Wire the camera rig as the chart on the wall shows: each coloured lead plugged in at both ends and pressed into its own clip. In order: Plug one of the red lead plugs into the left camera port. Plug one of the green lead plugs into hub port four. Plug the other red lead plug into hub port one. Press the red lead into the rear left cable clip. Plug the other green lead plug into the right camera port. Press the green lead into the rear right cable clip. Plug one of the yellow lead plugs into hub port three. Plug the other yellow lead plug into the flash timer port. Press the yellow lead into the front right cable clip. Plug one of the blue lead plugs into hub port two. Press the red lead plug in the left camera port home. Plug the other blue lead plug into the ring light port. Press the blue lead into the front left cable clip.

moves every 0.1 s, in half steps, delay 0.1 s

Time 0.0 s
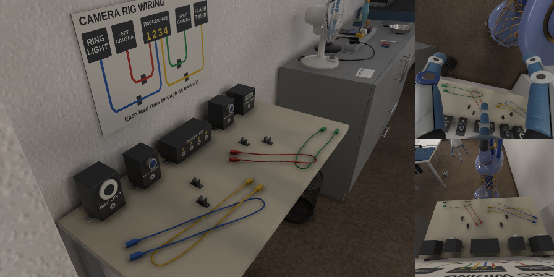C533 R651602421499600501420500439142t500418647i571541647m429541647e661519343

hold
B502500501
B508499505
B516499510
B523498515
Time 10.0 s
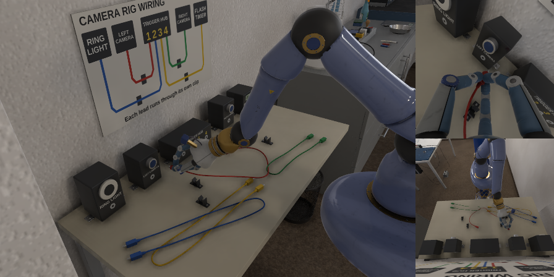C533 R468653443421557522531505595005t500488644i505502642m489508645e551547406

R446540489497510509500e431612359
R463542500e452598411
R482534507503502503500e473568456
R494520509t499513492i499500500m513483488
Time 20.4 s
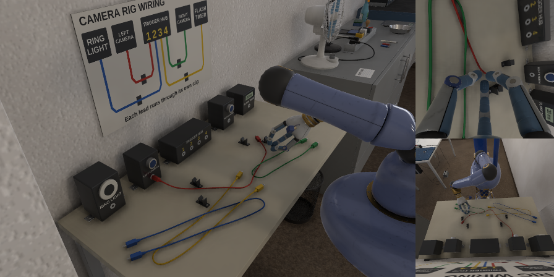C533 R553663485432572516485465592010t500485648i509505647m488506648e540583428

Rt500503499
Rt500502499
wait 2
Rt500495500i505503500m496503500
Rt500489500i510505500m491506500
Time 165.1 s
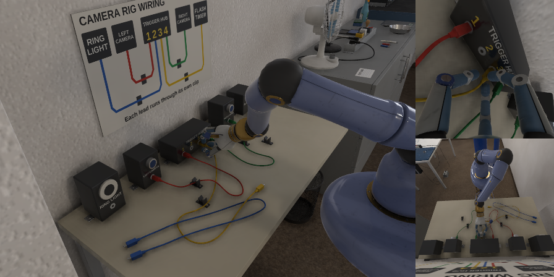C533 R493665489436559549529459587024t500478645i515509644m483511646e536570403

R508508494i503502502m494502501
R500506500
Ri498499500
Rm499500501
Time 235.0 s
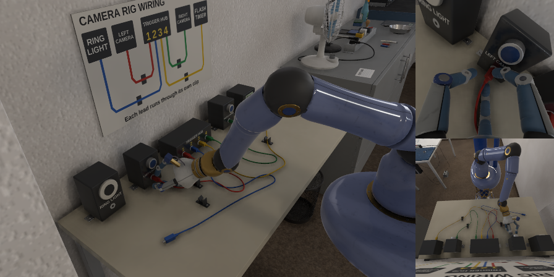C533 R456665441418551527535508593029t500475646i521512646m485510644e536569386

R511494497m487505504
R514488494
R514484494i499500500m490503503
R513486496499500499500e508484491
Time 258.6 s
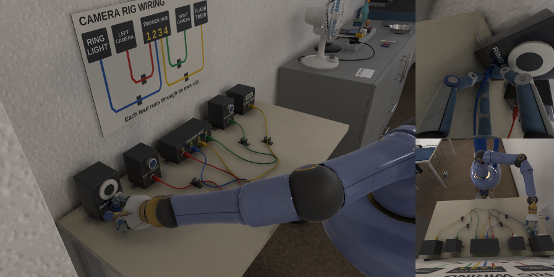C533 R431666410434553554533457584017t500488646i521512646m489506646e540598348

R494498509t500502500m502499500
Rt500504497i493496497m507496496
hold
R499498501m507497496
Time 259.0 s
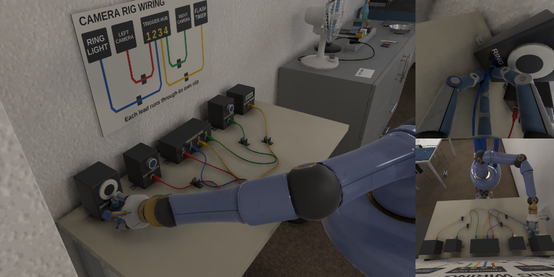C533 R431666410434553553533457584014t500489647i520511646m490505647e539598349

R504498499i497499499m506498497
hold
Rt500503499i497498499m504500498
R500500500t500503499i495498498m505498497
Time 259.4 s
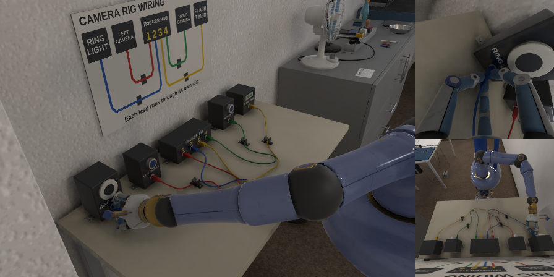C533 R431666410434553553533457584009t500491644i518510645m493503645e540597348

Rt500504499i494497498m506497497
Rt500504498i493496497m507497496
Rt500505498i492495497m508496496
Rt500506497i491495496m509496495
R497500503t500507497i489494495m510495494
R494500506t500508496i488493494m511494493
R492500506i487493494m512494492
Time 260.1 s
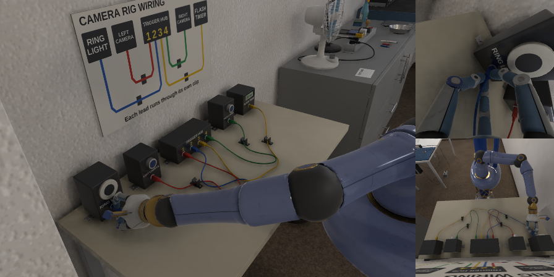C533 R431666410434553554533457584007t500493644i517510645m493503645e540598348

R492500509t500509495i486492493m514494491
R492502509t500510495m514494491
R493502507t500510494i485491492m515493490
R497502503t500511494i484490491m516493490
R501502501500500500500t500512493i483489490m517492488
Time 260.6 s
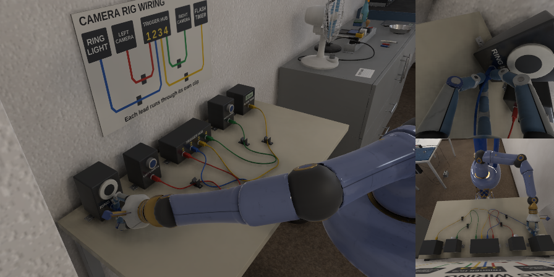C533 R431666410434553554533457584006t500493644i517510645m493501644e539598348

R501502501i482489490m518492488
Rt500513492i481489489m519492487
Rt500514492i479488488m519491486
Rt500515491i478488487m520491485
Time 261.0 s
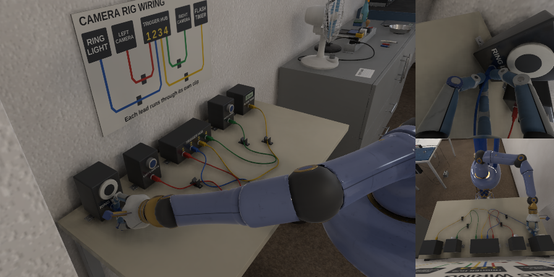C533 R431666410434552554533457584005t500493644i517510645m494501644e540598348

Ri477487486m521490484
Rt500516490i476486485
hold
Rt500509494i482489490m514494490
Rt500494500i494496498m498503499
Rt500484502i502501501m487510502
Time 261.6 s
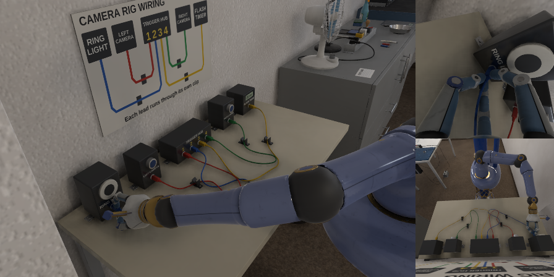C533 R431666410434552554534457584005t500494644i517510645m494501644e540598348

Rt500482503i504502502m484512503
Rt500485503i505503502m485511503
Rt500495501i504503502m493504502
Ri501501500m499501500
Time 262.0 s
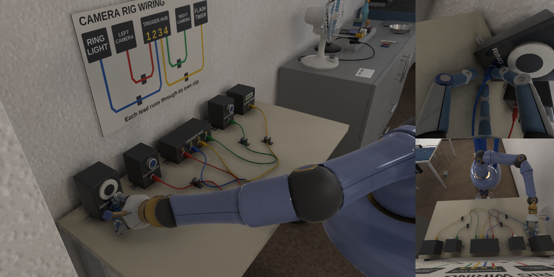C533 R431666410434553554533457584032t500475647i520511647m479512647e540598348

R504496499t500502500m501499500
R514482491
R524466484497498497500
R528464483488492483500
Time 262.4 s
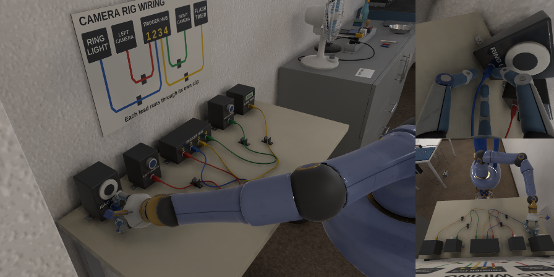C533 R433664409434553553533457584032t500477647i521512647m479512647e541596347

R527470487477486466500
R523472491471482458500
R520472491470480456500
R520476494471480455500
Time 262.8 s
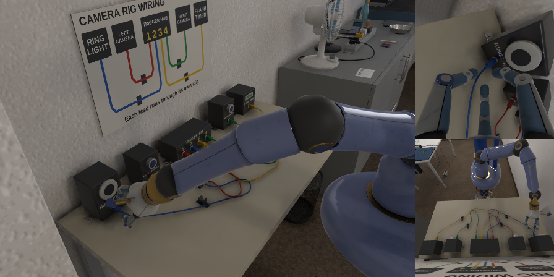C533 R439659406444574538515464592031t500477647i521512647m479512647e540572361

R520480500473480454500
R523488505474480452500
R523496508473480451500
R523506511475480451500
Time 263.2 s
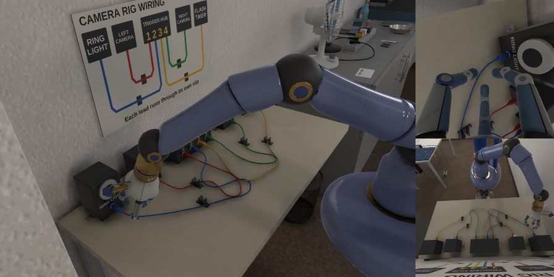C533 R444657405468593517493479598031t500477647i521512647m479512647e539563387

R524514515478480451500
R524520518484484459500
R523524520488490472500
R516518513493494485500
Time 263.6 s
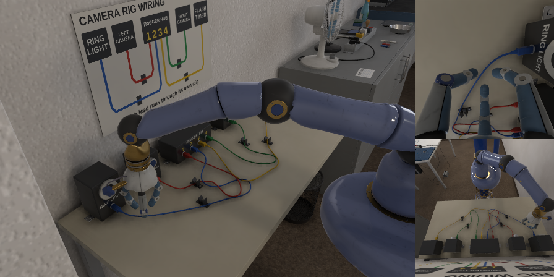C533 R449660408497600503477497597031t500477647i521512647m479512647e532579399

hold
hold
hold
hold
R508514500501504499500t500503500i498499500m503499500
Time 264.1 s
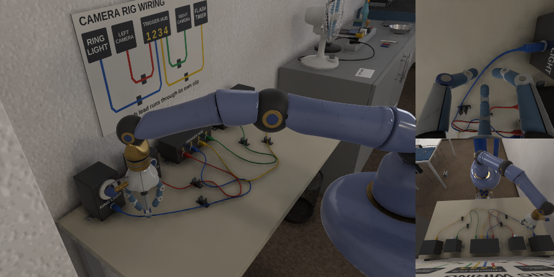C533 R450662409501600500475500597031t500477647i521512647m479512647e531586401

R516528498501508499500t500503499i496498499m504498499
R513534496t500508497i490494496m510495496
R506530497t500501500i499499500m501499500
R503518500500502500500t500504499i496498498m505497498
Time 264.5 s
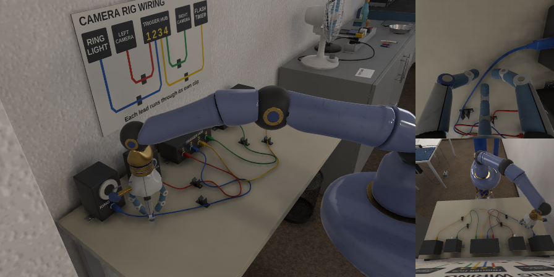C533 R453666408502600501479500598023t500480646i517510646m483510646e531584401

R501506501t500497501i503502502m496502502
Rt500498501
R500500500t500497501
Rt500501501i499500501m501499501
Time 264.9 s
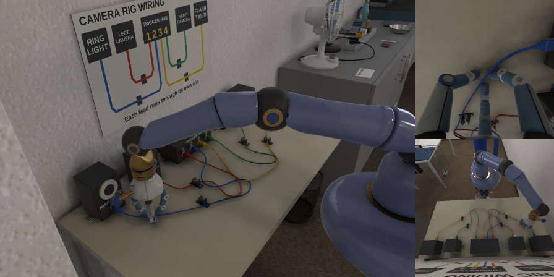C533 R453669408502600501479500598022t500481646i516509646m484509646e531585401

Rt500505500i496498500m504498500
hold
Rt500505500i496497500m505497500
Rt500504500i496497500
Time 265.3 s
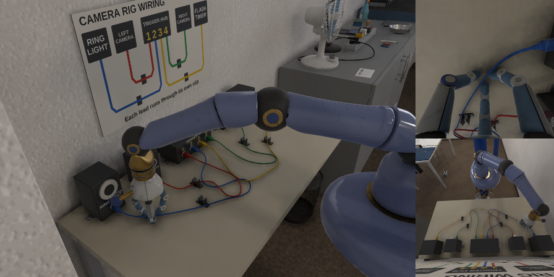C533 R453669408502600501479500598017t500484647i514509646m485509646e531585401

Rt500501499i499499499m501499499
Rt500507497i492495496m508495496
Rt500502499i498499499m503498499
Rt500506498i492496497m508495497
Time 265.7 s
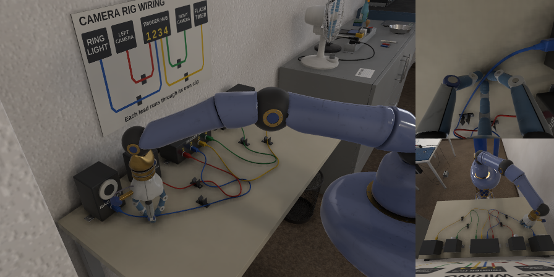C533 R453669408502600501479500598009t500488646i511506645m489506645e531585401

Rt500510495i487493492m513492492
Rt500512494i485491490m515491490
Rt500509495i489493493m512493492
Rt500506497i492495495m508495495
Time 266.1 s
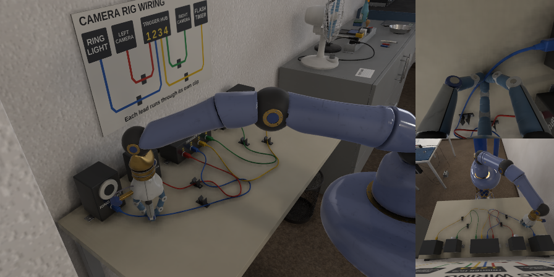C533 R453669408502600501479500598000t500492644i506504644m494503644e531585401

Rt500504498i493496496m507496496
R503498500i494496497m506497497
R513486501t500503499i495497498m505497498
R528474505500498500500m504497498
R548468511500494500500t500503499i496497498m504498498
R568470516500486500500t500502499i497497498m502498498
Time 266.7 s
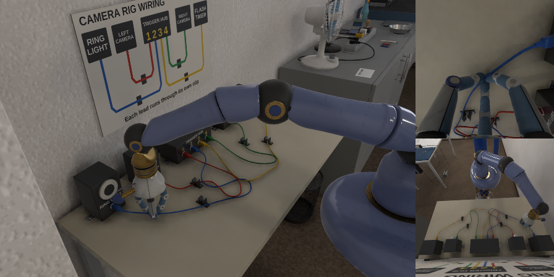C533 R455666409502600501479499598000t500492645i506505644m494504644e533578401

R577474519500472500500t500501500i498498499m499499500
R574480522500458500500t500500501i499499500m499500501
R568490525500452497500t500499501i500499500m499501501
R565492528500450497500
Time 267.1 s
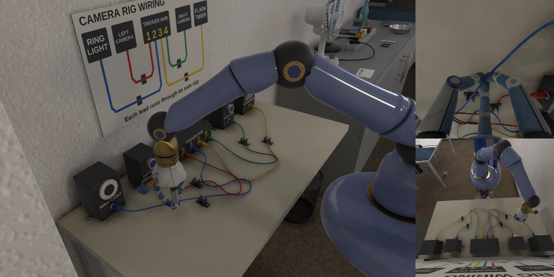C533 R470661413500600502461499592001t500491645i507505645m494504645e542560405

R563496530500448497500i500499500e536462538
R561498532500450497500m499500501
R554500531499460499500i500500501
R544500524499472499500
